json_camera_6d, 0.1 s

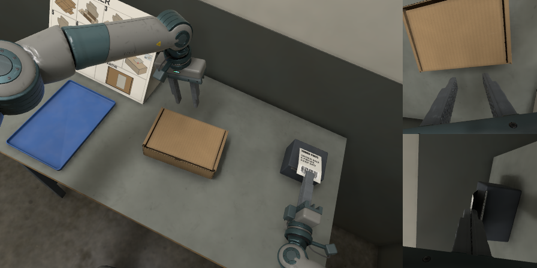R 329 131 800, 38 -73 57, -17 55 82, 0. L -44 -104 815, 8 51 86, -94 -24 23, 48. Camera 806, 14 -49 -86
{"right": {"position": [0.329, 0.131, 0.800], "rotation": [0.911, 0.404, -0.085, -0.167, 0.551, 0.818], "gripper": 0.000}, "left": {"position": [-0.044, -0.104, 0.815], "rotation": [-0.320, 0.827, -0.461, -0.944, -0.239, 0.226], "gripper": 0.048}}

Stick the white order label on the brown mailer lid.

{"right": {"position": [0.331, 0.127, 0.794], "rotation": [0.911, 0.404, -0.085, -0.168, 0.550, 0.818], "gripper": 0.000}, "left": {"position": [-0.044, -0.104, 0.816], "rotation": [-0.320, 0.827, -0.461, -0.944, -0.239, 0.226], "gripper": 0.048}}
